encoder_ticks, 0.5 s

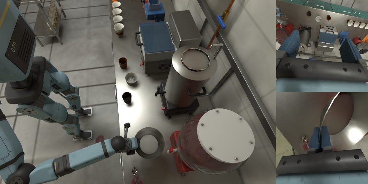R joints 27 55 -35 84 53 -56 103, 653 -535 169, 49 3 -87, 87 6 49, 4. L joints 152 8 -90 68 -32 116 -106, 353 -12 969, 0 0 -100, 0 100 0, 94. Torso joints 566. Camera 656 -683 1078, 5 47 -88, 99 -13 -2
2358,2674,1650,3009,2656,1415,3218,4,3774,2140,1022,2819,1685,3370,847,94,566

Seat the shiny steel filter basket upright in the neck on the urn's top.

2346,2712,1666,3097,2656,1369,3268,0,3774,2142,1022,2820,1685,3370,846,94,566
